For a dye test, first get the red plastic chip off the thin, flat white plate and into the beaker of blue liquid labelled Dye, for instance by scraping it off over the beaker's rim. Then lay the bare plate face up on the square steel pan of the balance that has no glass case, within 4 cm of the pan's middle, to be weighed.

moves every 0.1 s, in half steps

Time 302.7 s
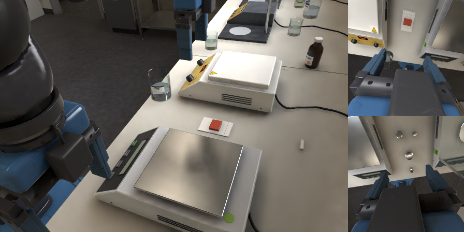C540 R464570292500600500460500408094e393533323 L506568391500600500460500408094e436532422

L500500500500500500468
L504506499499500496500
L511516496496500489500
L521532493493500483500
L530548489490500476500
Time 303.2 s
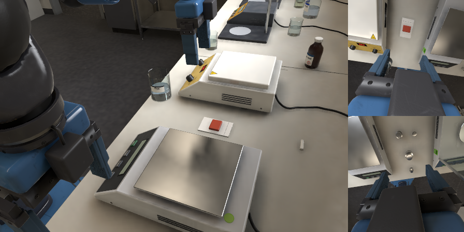C540 R464570292500600500460500408094e393533323 L510573390509599496460500408070e434535423

L534566487488500472500
L536576488487500469500
L534582487486500471500
L528588488490500474500
L522590491491500478500
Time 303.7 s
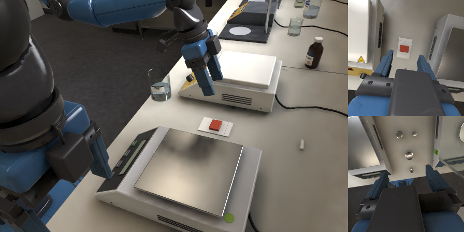C540 R464570292500600500460500408094e393533323 L519595387533593486460500408062e426545426

L517592493492500485500
L513586496496500489500
L507576497497500491500
L502560498
L500542500498500498500
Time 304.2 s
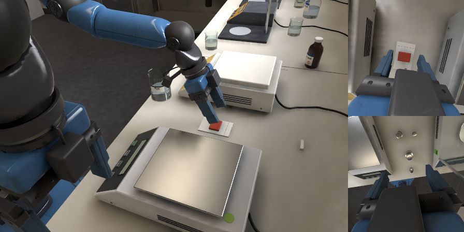C540 R464570292500600500460500408094e393533323 L521616386540590483460500408062e425545426

L500524500
hold
hold
hold
hold
L500512500
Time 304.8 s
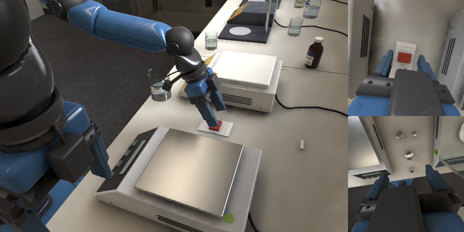C540 R464570292500600500460500408094e393533323 L521618386540590482460500408062e426545426

L502524500
L502526500
L500522500
L498518502
L500510502
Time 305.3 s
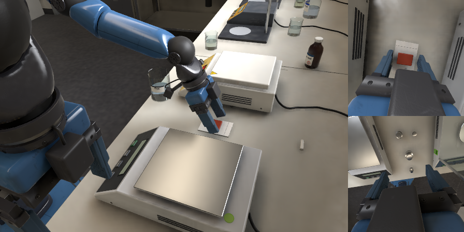C540 R464570292500600500460500408094e393533323 L521624386540590483460500408062e429541425

L500504500
hold
L498500500
hold
L500500500500500500474
hold
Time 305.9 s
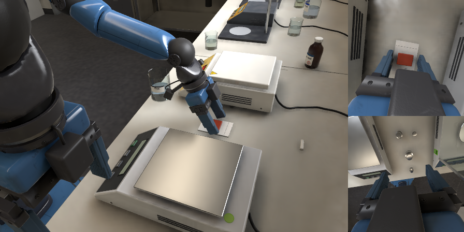C540 R464570292500600500460500408094e393533323 L521625386540590483460500408062e430540425

hold
hold
hold
hold
L500494502
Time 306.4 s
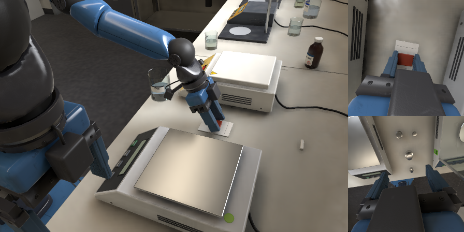C540 R464570292500600500460500408094e393533323 L522625386540590483460500408039e430540425

L500476502500498500496
L495454503
R498498502 L488432510
L478418521502498500500
L466418535500496500500
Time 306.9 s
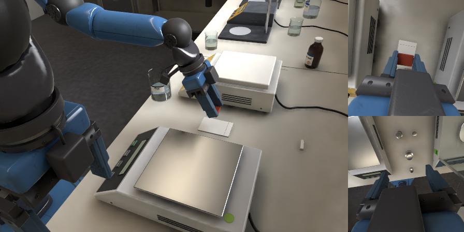C540 R464570292500600500460500408094e393533323 L520613388541590483461500408039e422549429

L452428549500496500500
L439446563
L432464570502498502500
L429482574500496502500
L427494577
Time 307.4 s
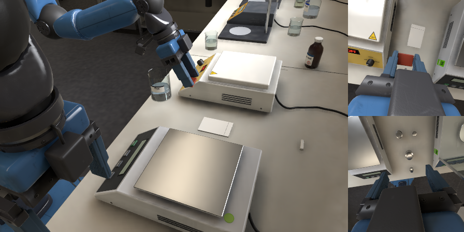C540 R463570292500600500460500408094e393533323 L503597405541590484464500407039e404562439

L425502577502498500500
L425504575502498500500
L432508570
L439512563500498500500
L456516548
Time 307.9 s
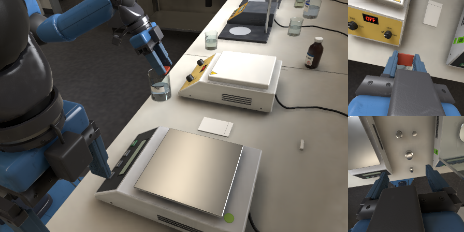C540 R463570292500600500460500408094e393533323 L484598424542590485466500406039e384569448

L473516528
L488512514
hold
hold
hold
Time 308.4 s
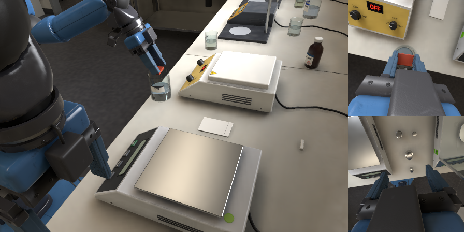C540 R464570292500600500460500408094e393533323 L480601428542590485466500406039e380570449

L498500500500498500540
L498500500500498500540
L500498500500500500540
L500498500500500500537
hold
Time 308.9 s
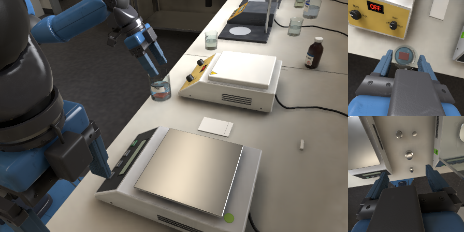C540 R463570292500600500460500408094e393533323 L480601428542590486467500406072e380570449

hold
hold
L510494489
L522490477500502500500
L541490458
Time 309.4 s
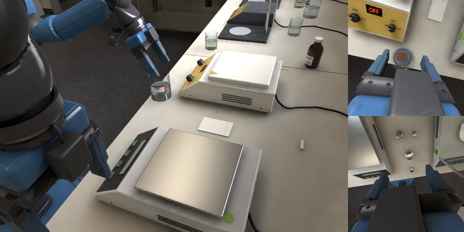C540 R463570293500600500460500408094e393533323 L482600426542590486467500406080e382569448

L558492442
L565494434500502500500
L568496430
L568498430500502500500
L566502430500504500500
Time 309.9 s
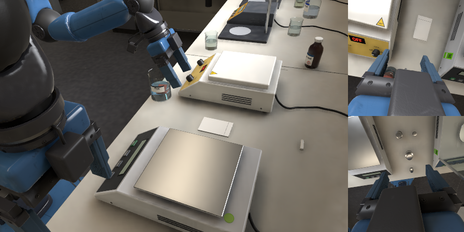C540 R464570292500600500460500408094e393533323 L498599410541590485465500406080e401563440

L564510431
L563518433
L560536439498504500500
L553552446
L537562461500502500500
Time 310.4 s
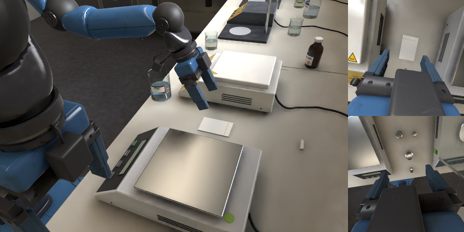C540 R463570292500600500460500408094e393533323 L516605392540590484463500407080e419552430

L522566475500502498500
L510556489
L502540498
L500522502500502500500
hold
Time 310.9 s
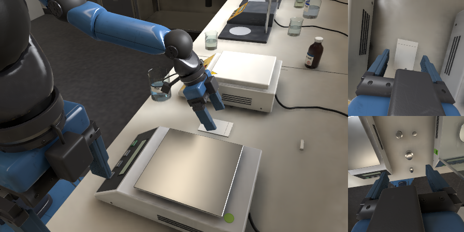C540 R463570292500600500460500408094e393533323 L520620387540590484461500408080e426545426

hold
hold
hold
L498500500
hold
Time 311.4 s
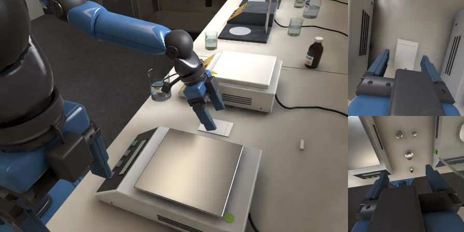C540 R463570292500600500460500408094e393533323 L520620387540590483461500408080e426545427

hold
L500510500
L498520500
L498524500498500500500
L500522498
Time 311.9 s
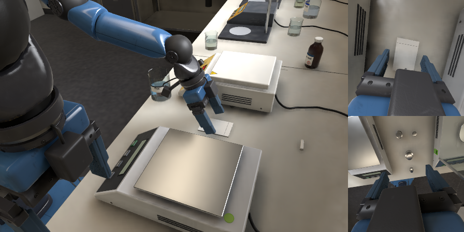C540 R463570292500600500460500408094e393533323 L520624387540590483461500408080e427544426

L500516498
L498510500500502500500
hold
hold
hold
L500502500500500500474
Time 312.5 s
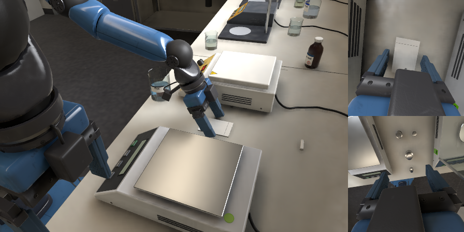C540 R463570292500600500460500408094e393533323 L520626387540590482460500408080e428542425

hold
hold
hold
L500502500
hold
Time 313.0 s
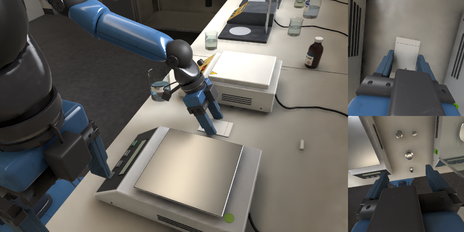C540 R463570292500600500460500408094e393533323 L520626387540590482460500408059e429542425

L500498500
L500480500
L501456496500502500500
L494430487500504500500
R498498500 L490412474500506500500
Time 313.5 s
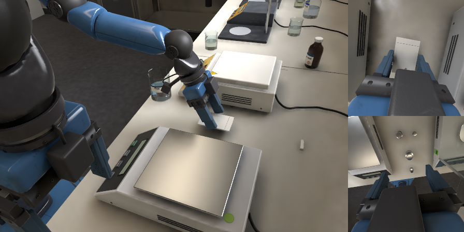C540 R464570292500600500460500408094e393533323 L520618385540590482459500409059e424546427

L483414457500508500500
L477426440500508500500
L472446425500508500500
L469462414500508500500
L466480407500508500500
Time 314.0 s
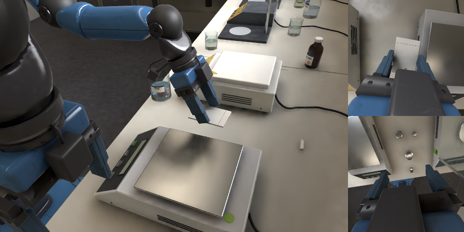C540 R463570292500600500460500408094e393533323 L514601370538590479453500412059e421547420

L465492405500506500500
L465498405500506500500
L464502409500508500500
L467504418
L471506428498504500500
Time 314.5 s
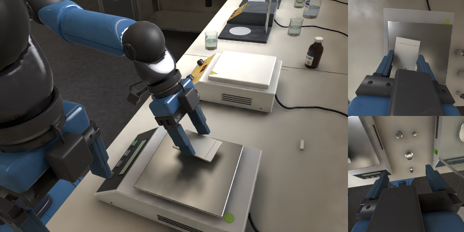C540 R463570292500600500460500408094e393533323 L503600343537590477447500415059e420539407

L480508448498504500500
L487510469500504500500
L494506487
hold
hold
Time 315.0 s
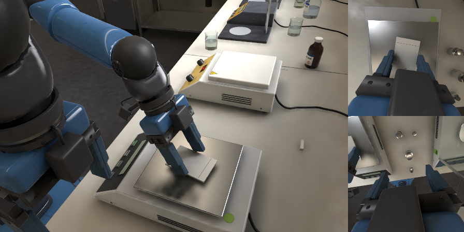C540 R464570292500600500460500408094e393533323 L500602335537590476445500416059e421535402

hold
L500504500
L500508500
L500508500
L500506500
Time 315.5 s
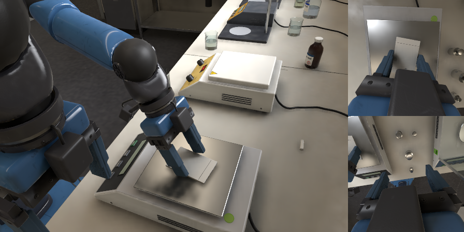C540 R463570292500600500460500408094e393533323 L500603335536590476445500416059e421534402

hold
L498500502
hold
hold
L500500500500500500527
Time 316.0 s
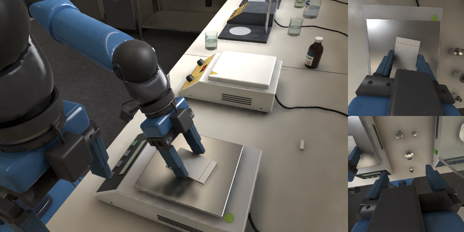C540 R464570292500600500460500408094e393533323 L500604335537590476445500416059e421535402

hold
hold
hold
hold
hold
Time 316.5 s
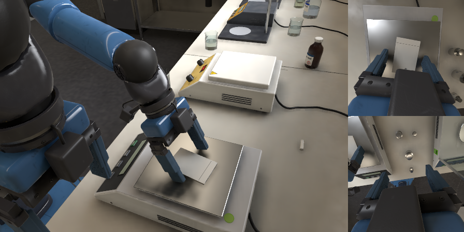C540 R464570292500600500460500408094e393533323 L500604335537590476445500416086e421534402

L498496500
L498482502
L498464502
L491442507
L483426516
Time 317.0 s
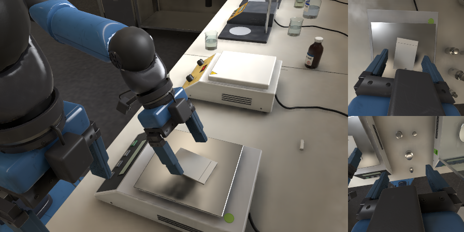C540 R464570292500600500460500408094e393533323 L500596335537590476445500416086e419538404

L472428526
L464436533
L465456531
L474474524
L486488514
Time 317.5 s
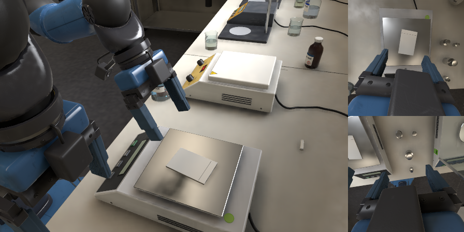C540 R463570292500600500460500408094e393533323 L492582342537590476445500416086e413547410

hold
hold
hold
hold
hold
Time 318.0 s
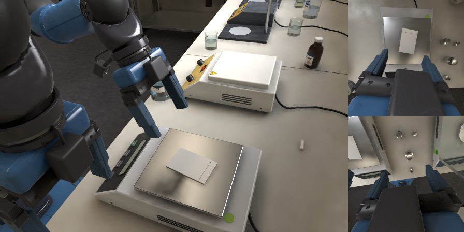C540 R464570292500600500460500408094e393533323 L491581343536590476445500416086e412547410

hold
hold
hold
hold
hold
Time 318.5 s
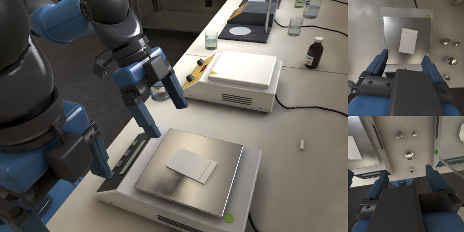C540 R464570292500600500460500408094e393533323 L491581343536590476445500416086e412547410

hold
hold
hold
hold
hold
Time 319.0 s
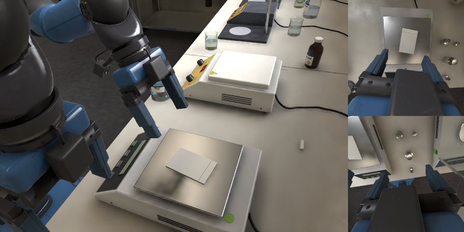C540 R464570292500600500460500408094e393533323 L491581343536590476445500416086e412547410

done
